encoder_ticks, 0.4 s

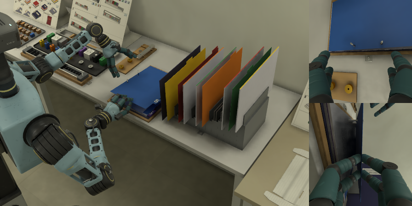R joints 21 7 -69 85 -69 -52 91, 526 83 57, 97 24 -3, 3 3 100, 0, tips 19 -4 130, 19 6 130, -19 5 130, -19 -5 130. L joints 45 27 -15 68 57 -87 16, 635 260 95, 32 -44 -84, -94 -23 -24, 112, tips 19 66 131, 19 -66 131, -19 -66 131, -19 66 131. Torso joints 673. Base. Camera -123 -1065 1211, 42 61 -67, 79 -62 -7
2282,2123,1268,3015,1266,1456,3088,0,19,-4,130,19,6,130,-19,5,130,-19,-5,130,2563,2358,1875,2819,2696,1063,2231,112,19,66,131,19,-66,131,-19,-66,131,-19,66,131,673,0,0,2048

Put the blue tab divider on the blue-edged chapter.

2287,2110,1314,3087,1530,1417,2850,0,19,-6,130,19,8,130,-19,8,130,-19,-7,130,2563,2358,1875,2818,2696,1064,2230,112,19,66,131,19,-66,131,-19,-66,131,-19,66,131,674,0,0,2048
